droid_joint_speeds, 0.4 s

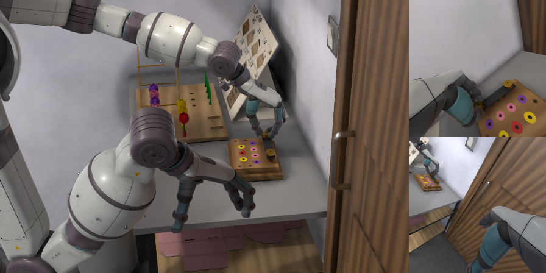R joints 16 1 38 141 21 -114 -24, 419 -406 257, 0 0 -100, 100 0 0, 119, tips 21 -13 152, 30 130 154, 6 130 155. L joints 77 32 -88 70 63 -38 18, 846 123 81, 0 0 -100, -88 47 0, 12, tips 22 -42 152, 34 -77 155, 9 -72 153. Torso joints 553. Base. Camera -42 -1424 1068, 36 80 -49, 90 -42 -3

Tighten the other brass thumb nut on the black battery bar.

[0.00, 0.00, 0.00, 0.00, 0.00, 0.00, 0.00, 0.00, 0.000, 0.000, 0.000, 0.000, 0.000, 0.000, 0.000, 0.000, 0.000, -0.07, -0.10, 0.23, -0.39, 1.12, -0.18, -1.93, 1.00, 0.000, 0.008, 0.003, 0.002, -0.006, 0.003, 0.001, -0.005, 0.003, 0.000, 0.000, 0.000, 0.000]
